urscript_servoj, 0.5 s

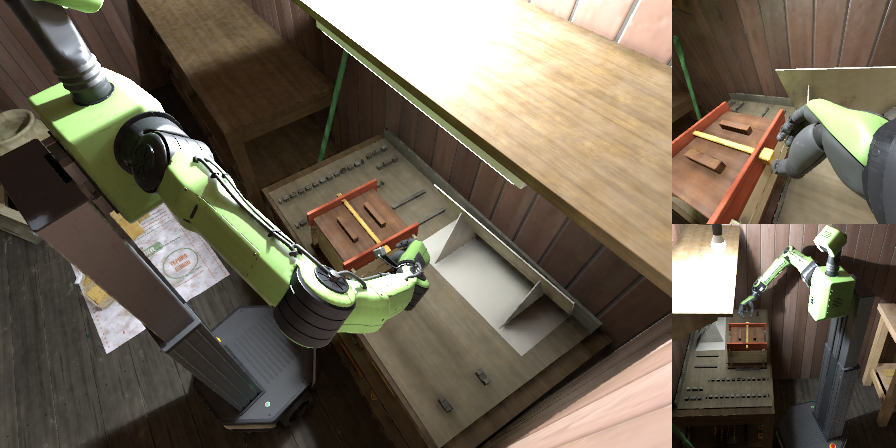R joints -46 84 92 23 118, 384 -409 221, 8 64 -76, 99 -15 -3, 30, tips 15 24 124, 24 69 126, 6 70 125, -10 40 66. Torso joints 910. Base. Camera -51 -717 1054, 39 46 -80, 70 -71 -8
servoj([-0.8028, 1.4742, 1.6022, 0.4037, 2.0611])
rq_move(175)
set_thumb([0.015, 0.024, 0.124])
set_index([0.024, 0.069, 0.126])
set_middle([0.006, 0.070, 0.125])
set_ring([-0.010, 0.040, 0.066])
set_torso([0.910])
set_base([0.000, 0.000, 0.0000])

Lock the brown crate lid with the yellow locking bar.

servoj([-0.7918, 1.5324, 1.4133, 0.7532, 2.1247])
rq_move(174)
set_index([0.024, 0.070, 0.126])
set_base([0.000, 0.000, 0.0002])
